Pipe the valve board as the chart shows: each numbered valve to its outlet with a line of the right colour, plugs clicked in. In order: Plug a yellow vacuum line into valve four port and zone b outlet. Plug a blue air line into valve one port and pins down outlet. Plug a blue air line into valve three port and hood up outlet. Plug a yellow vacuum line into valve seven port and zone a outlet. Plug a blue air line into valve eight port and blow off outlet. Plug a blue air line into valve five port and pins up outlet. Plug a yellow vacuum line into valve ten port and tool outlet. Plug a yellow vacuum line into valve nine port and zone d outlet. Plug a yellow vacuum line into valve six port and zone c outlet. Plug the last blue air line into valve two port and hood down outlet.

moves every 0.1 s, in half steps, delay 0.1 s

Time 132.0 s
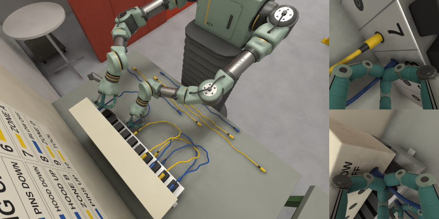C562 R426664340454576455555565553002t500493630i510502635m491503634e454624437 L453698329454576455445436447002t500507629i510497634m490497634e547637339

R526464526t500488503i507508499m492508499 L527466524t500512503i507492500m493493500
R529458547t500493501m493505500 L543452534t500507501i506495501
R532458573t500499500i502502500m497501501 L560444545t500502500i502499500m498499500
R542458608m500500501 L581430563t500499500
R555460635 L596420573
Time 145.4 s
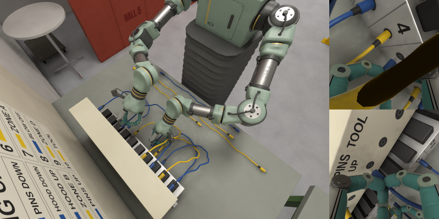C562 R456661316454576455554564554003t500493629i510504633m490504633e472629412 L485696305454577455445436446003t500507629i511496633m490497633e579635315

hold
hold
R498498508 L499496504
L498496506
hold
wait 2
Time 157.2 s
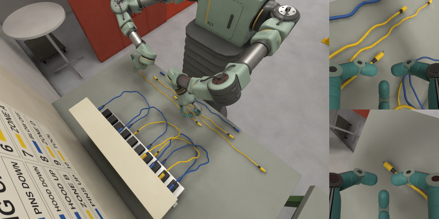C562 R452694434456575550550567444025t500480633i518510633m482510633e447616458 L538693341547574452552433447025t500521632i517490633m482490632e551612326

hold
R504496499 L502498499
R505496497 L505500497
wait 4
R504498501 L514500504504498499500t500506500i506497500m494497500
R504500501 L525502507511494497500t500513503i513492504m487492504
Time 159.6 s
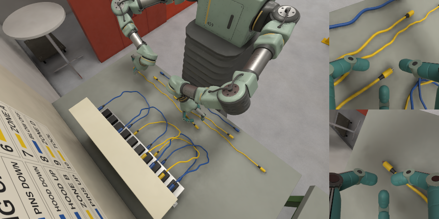C562 R452696433454574549551567445025t500480633i518510633m482510633e447618458 L543698339552578466552439440052t500534636i529483636m471483635e559617320

R503502503 L469494500479526509500t500496499i494503499m506503499
L484496500488516505500t500497499i495503499m505503499
L494496498t500495500i496502500
Lt500494500
Lt500496498i497502498m503502498
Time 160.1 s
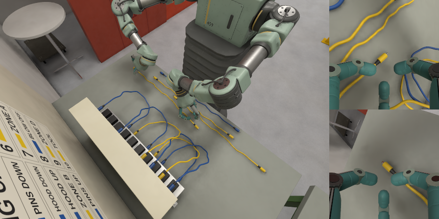C562 R452696434454575548551567446025t500480633i518510633m482510633e447619458 L536696338541575447545433441029t500524633i519489632m481489632e553616325

Lt500498500i499500500m501500500
Lt500498499i496503498m504502498
R501500502 L504502499t500499501i501500501m499500501
R498508506 L508510494500502500500
R493522513 L513524483
R486538521 L519540474500506500500
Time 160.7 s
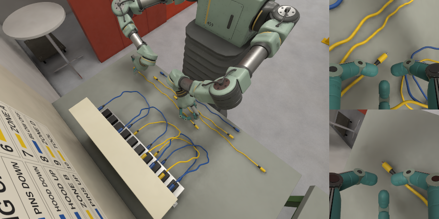C562 R451697434454575548551567446025t500480633i518510633m482510633e447619458 L537697338540574447545433441024t500520633i517490632m483490632e553617325

R483548524 L520552470500506500500
R484554523 L519556474
R490548516 L513552481500504500500
R495542511 L509542488
R498528506e511534505 L508530494
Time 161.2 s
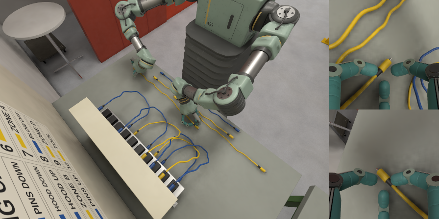C562 R448707438454574549551567446025t500480633i518510633m482510633e448626463 L539707333539574446543433439024t500520633i518490632m482490632e559625323

R501516502
Rt500505499i496500500m504500500 Lt500496500i496501501m503500501
R501508502502500501500t500506500i496500501m505500501 Lt500495500i496500501m504500501
Lt500495500i496500501m505500501
Rt500504500i496501501m505500500 Lt500496500i495500501m505500501
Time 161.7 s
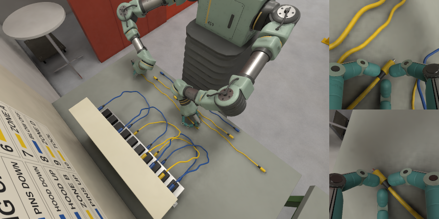C562 R448709438454575548551566446016t500484633i516506632m485506632e449630465 L540709333538575446543434439017t500516633i515494632m484494632e560628323

Rt500504500i495501501m505500501 Lt500496500i495500501m505500501
Rt500502500i495501501m505500501 Lt500496500i495500500m505500500
R503504505t500499500i495501501m505500501 Lt500501500i495500500m505500500
Ri495500500m506499500 Li499498500m505501500
Rt500501500i498502500m502501499 Lt500499499i497500498m503499498
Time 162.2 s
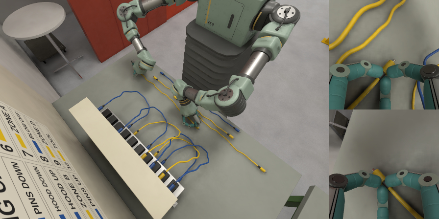C562 R448710438454575548551567446008t500486633i511503633m490503633e450630464 L540710333538575446543434439008t500514633i511496633m489496633e560628323

Rt500504498i495501497m505500496 Lt500495497i494501496m506500496
Rt500506496i493500495m507499494 Lt500493496i490503493m508502493
Ri492499495 Lt500493496i489503493m509503493
R501502502i492498494m509498493 L502502501
R501492502t500504498i491497493m510497493 L502492501t500496499e500500500
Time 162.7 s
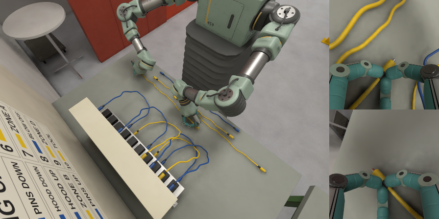C562 R448710438454575548551567446007t500488631i511503633m490503633e450630464 L540710332538575446543434439006t500511630i511496633m490497633e560628323

R504478501 L501478502e499490498
R505456497t500504499i490497494m510497493 L500454506m511503492
R508436492 L499434510t500499500i490504493m510502493
R511430490m511497493 L497428512t500500501i491503494m509501494
R513436491t500502500i490497493 L497436512
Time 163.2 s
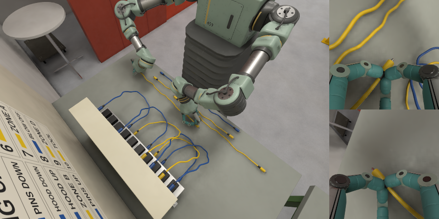C562 R448705438454574549551567446004t500492629i511503633m490503633e448626464 L539705333539575446543433439006t500510630i511495633m489497633e559624322

R508454492t500502500 L498456508
R505474495i489497493 L499476504
hold
hold
hold
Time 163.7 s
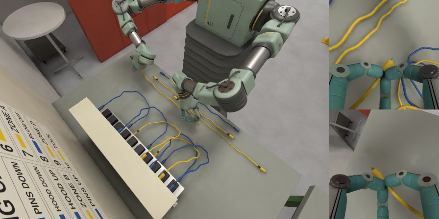C562 R449697437454574549551567446003t500492629i510504633m490503633e447619462 L539697334539574446543433439006t500510631i511496633m490496633e557616322

Li490502493
R502494499499496502500 L500492500500502500500t500501501
R502490492500490500500 L496486501500508500500m510500494
R499480481500476500500 L485470502500520500500
R496470468498460499500 L474450503499534502500t500500501e499474496
R491458454498444499500 L464428503501548502500
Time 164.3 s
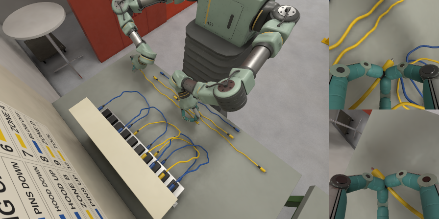C562 R449696436453574547553567448003t500492629i510504633m490503633e447619462 L538695334538574445541433438006t500511631i511495633m490496633e556615322

R488448445498430499500 L456408503501560502500t500497498i492503495m507503495
R486442436499420498500e499506541 L449396503502568501500
R485438434499416498500 L446392502502572501500
R486440430501414498500 L439392502502572501500t500497499
R491440425500414500500 L433396503502572501500
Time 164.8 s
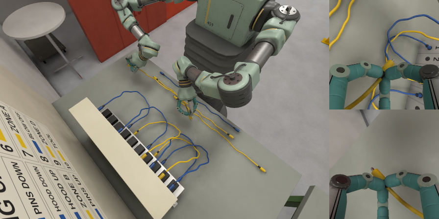C562 R446688425439575523571566473003t500493629i510504633m490503633e446618468 L529680335515575436517434427006t500510631i511495633m490495633e557605320

R505444412500412500500 L422400506502574501500e533486476
R522448400500412500500 L411404507502576501500
R543458385500414500500 L400414511502576501500
R567466373500420500500 L387428513500572500500t500497498i490504493m509504493
R584478365498430499500 L379446513499564502500t500496498i490505493m510505493
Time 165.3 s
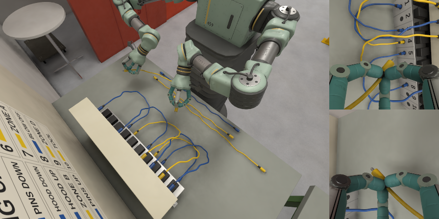C562 R446678408437576486574565517003t500493629i510504633m490503633e446619474 L512661336483577438479436426006t500510631i511495633m490495633e563602316

R593488361498440499500 L370464515499558502500i489505492
R577506359500450500500 L363478509499550502500
R542526356500460500500 L352490496499542502500t500498500e456588550
R496544360500470500500 L350500479499530502500e447578560
R451558373 L356512464m511504493e444560564
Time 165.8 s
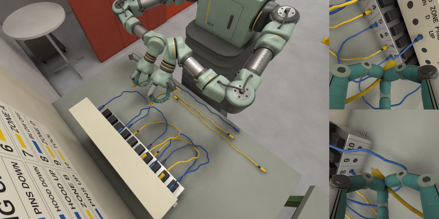C562 R461676377450576459558564549003t500493629i510504633m490503633e448621456 L483652338458577452449436442003t500507629i510496633m490496633e559616320

R422562396 L373520456
R413562423 L394526455
R414556448 L412528456
R418552468 L426534458
R428546483 L440534461
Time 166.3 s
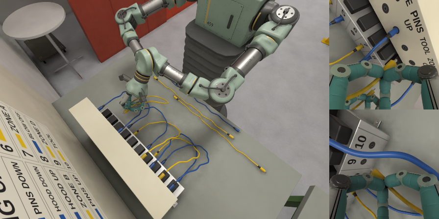C562 R449688356454577455555564554003t500493629i510504633m490503633e452627447 L458655330455577455445436446003t500507629i510496633m490496633e549623331

R442536491 L454530469
R462524496 L470520480
R480512499
hold
hold
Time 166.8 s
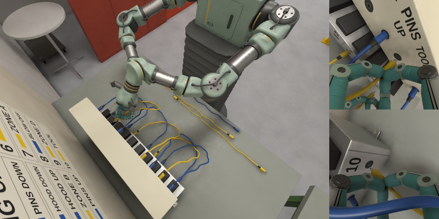C562 R438696353454577455555564553003t500493629i510504633m490503633e453629446 L448661323454577455445436446003t500507629i510496633m490496633e544623336

L504498501
hold
hold
R501500496 L500502500
R500502492 L499506498
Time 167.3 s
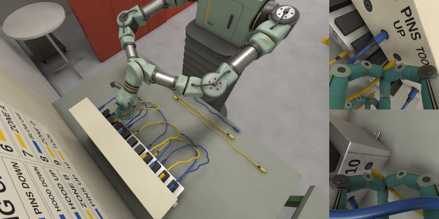C562 R437696353454576455555565553003t500493629i510504633m490503633e453630446 L448661323454577455445436446003t500507629i510496633m490496633e544623336

R499506487 L495508497
R498506485 L493510494
R498508485 L493508494
R497506487 L493508494
R499506489 L493506496
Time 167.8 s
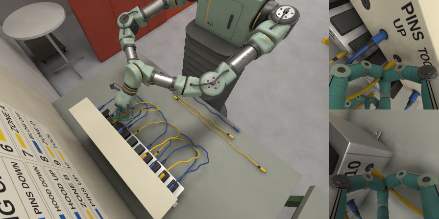C562 R436697351454576455555565553003t500493629i510504633m490503633e454630444 L446663323454577455445436446003t500507629i510496633m490496633e543624338

R499502489 L495504497
R500498492 L496500499
R498494491 L497498495498500499500
R496492493 L497496495
R494490492 L498496493
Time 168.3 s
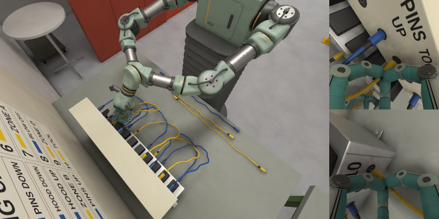C562 R436698349454576455555564553003t500493629i510504633m490503633e454631442 L444664322454577455445436446003t500507629i510496633m490496633e542623339

hold
hold
Rt500502500i489495492m512495492
L501496496
hold
